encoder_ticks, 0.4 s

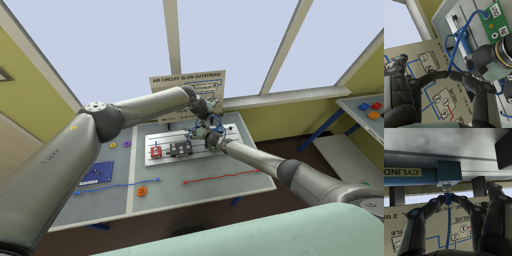R joints 31 27 -61 65 4 -16 -37, 716 -149 82, 80 26 -53, -29 96 3, 6, tips 0 -13 144, 23 79 145, 0 11 147, -23 78 145. L joints 77 -7 -101 55 -39 -20 107, 680 -203 242, 49 -38 -79, -62 49 -62, 0, tips 0 12 129, 23 -83 143, 0 -6 131, -23 -84 143. Torso joints 927. Base. Camera 130 -15 847, 61 -11 -79, -18 -98 0
2396,2354,1351,2789,2097,1863,1631,6,0,-13,144,23,79,145,0,11,147,-23,78,145,2929,1966,903,2679,1602,1825,3264,0,0,12,129,23,-83,143,0,-6,131,-23,-84,143,927,0,0,2048

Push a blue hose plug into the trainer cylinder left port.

2397,2344,1348,2765,2099,1876,1629,0,0,12,130,23,78,145,0,-32,116,-23,78,145,2929,1964,904,2674,1602,1828,3262,17,0,18,129,23,-102,129,0,-17,130,-23,-103,129,927,0,0,2048
